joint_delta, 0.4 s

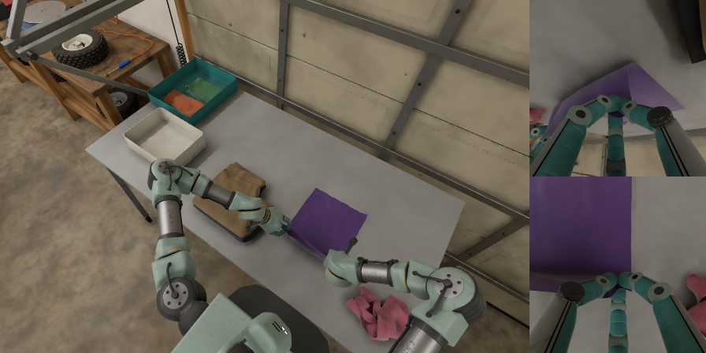R joints 110 12 -131 123 -140 64 45, 465 -32 909, 41 10 -91, -41 -87 -28, 0, tips 0 -10 148, 8 4 149, -4 4 148. L joints 96 58 -117 128 -137 50 149, 462 190 906, 39 -37 -84, 25 92 -29, 0, tips 0 6 148, 6 1 148, -6 -7 149. Torso joints 375. Base. Camera 41 -38 1959, 44 34 -83, 60 -80 0

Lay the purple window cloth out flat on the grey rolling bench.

R491498499506487506510499t500513493i484492490m515490490 L492501498506485502500502t500489494i484505491m516512490 B500500500
